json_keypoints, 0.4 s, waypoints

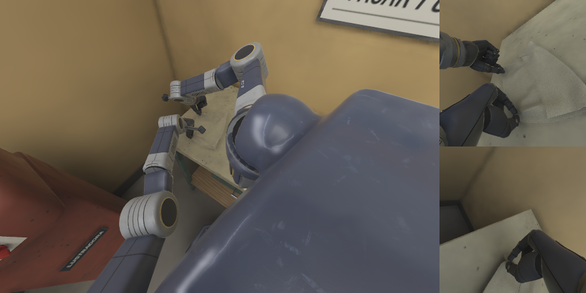R 503 -519 894, -22 -9 -97, 39 -92 -1, 0, tips 15 39 123, 17 55 125, 6 44 65, -10 42 58, -21 41 53. L 452 -373 874, 5 0 -100, -42 91 -2, 0, tips 15 -39 123, 17 -54 123, 6 -45 62, -10 -43 56, -22 -42 51. Camera 73 -63 1464, 31 -47 -83, -84 -55 0
{"right": {"points": [529.6, -508.0, 1010.4, 499.0, -509.3, 894.0, 506.7, -527.7, 893.8], "thumb": [15.1, 39.0, 123.5], "index": [16.7, 54.7, 125.0], "middle": [6.5, 44.0, 65.2], "ring": [-9.8, 41.9, 57.8], "little": [-21.3, 40.7, 52.7]}, "left": {"points": [446.3, -373.6, 994.0, 447.8, -364.0, 873.9, 456.2, -382.2, 874.3], "thumb": [15.3, -39.2, 122.6], "index": [16.5, -54.4, 123.3], "middle": [6.2, -44.7, 62.4], "ring": [-10.0, -43.2, 55.8], "little": [-21.8, -41.7, 51.1]}}

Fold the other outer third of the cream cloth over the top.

{"right": {"points": [529.2, -508.1, 1010.8, 498.7, -509.3, 894.3, 506.4, -527.8, 894.2], "thumb": [15.2, 43.0, 122.2], "index": [17.3, 50.9, 123.8], "middle": [6.4, 44.0, 65.4], "ring": [-9.9, 42.0, 57.1], "little": [-21.0, 40.7, 52.8]}, "left": {"points": [420.1, -382.1, 1010.4, 440.9, -365.2, 893.0, 449.0, -383.5, 893.5], "thumb": [16.5, -48.0, 119.6], "index": [17.7, -46.3, 120.3], "middle": [6.1, -44.5, 63.2], "ring": [-10.2, -43.5, 55.6], "little": [-21.4, -41.4, 51.5]}}
